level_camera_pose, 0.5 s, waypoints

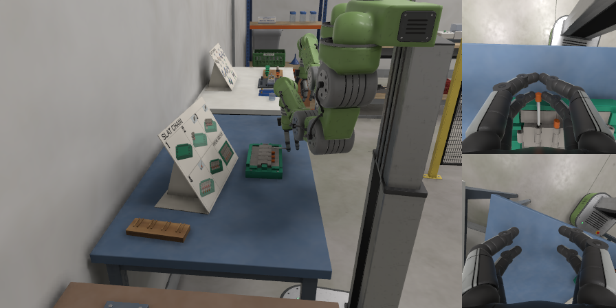R 351 507 1728, 0 100 0, 29 0 -96, 64, tips 18 -40 147, 18 40 147, -18 40 147, -18 -40 147. L 249 618 1366, 17 99 -2, -11 0 -99, 0, tips 18 6 146, 18 -7 146, -18 -13 147, -18 11 147. Base. Camera 672, -1 43 90, 100 2 0
R588627682500600500529500404064t500500500i500500500m500500500r500500500 L562654592517599498489500401000t500500500i500500500m500500500r500500500 B500500500

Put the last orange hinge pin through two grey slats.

Rr500501500 L562655591522598497486500401000t500498499i500503499m500506498r500493498
